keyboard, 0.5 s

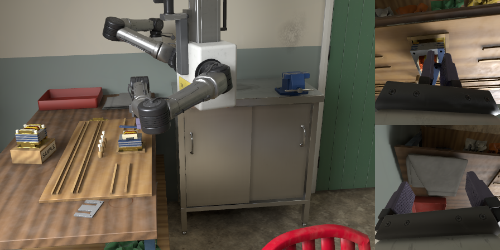R -191 421 2353, 0 100 0, 35 0 -94, 94. L -204 578 1577, 0 100 0, -20 -1 -98, 15. Base. Camera 703, -1 35 94, 100 2 0

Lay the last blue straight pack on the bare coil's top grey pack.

L> a3 f30 w51 q13 x15
